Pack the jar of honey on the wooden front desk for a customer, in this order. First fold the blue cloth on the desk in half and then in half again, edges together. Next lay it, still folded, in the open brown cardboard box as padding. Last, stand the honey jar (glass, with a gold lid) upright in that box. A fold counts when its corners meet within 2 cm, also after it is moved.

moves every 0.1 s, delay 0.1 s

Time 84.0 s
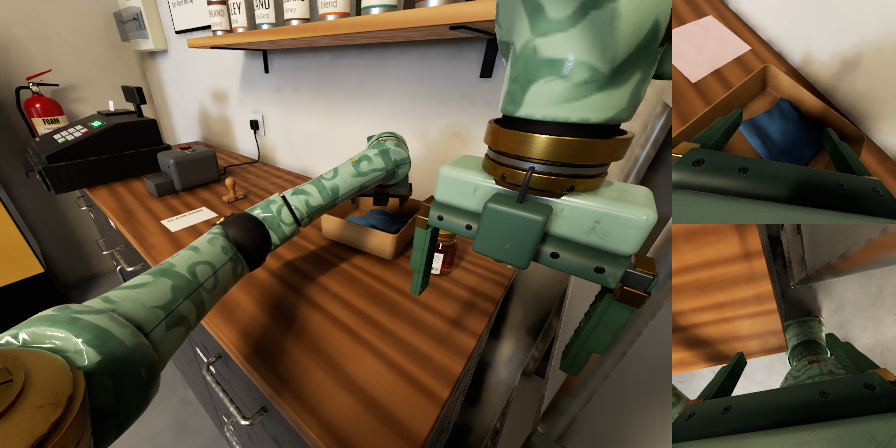C529 R533550293500600500574500433110e578499236 L528572412507570571600500491110e465560341

L512458475497507501500
L514461472497507501500
L516466468497508501500
L518475462496511501500
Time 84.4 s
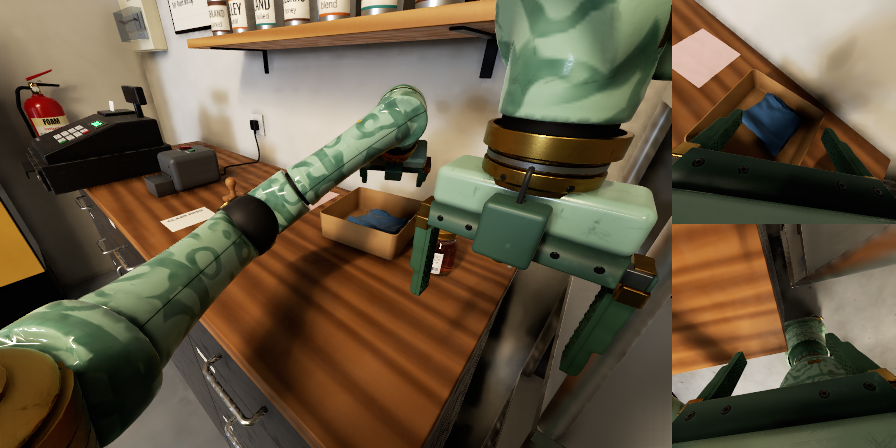C529 R533550293500600500574500433110e578499236 L534555400514573567598501479110e468553341

L520485457495513502500
L521497455495514502500
L522508455495513502500
L520520457495512501500
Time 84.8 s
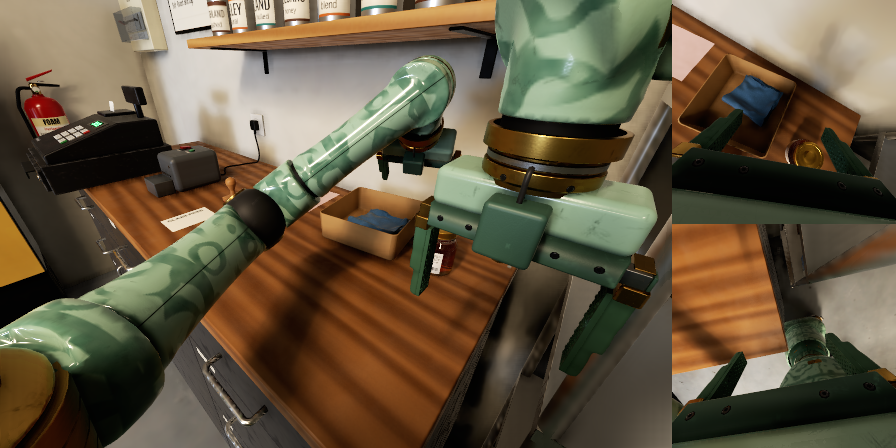C529 R533550293500600500574500433110e578499236 L542550382524578558592501460110e472550341

L519528460495511501500
L517533464495510502500
L515533468496510501500
L510522479
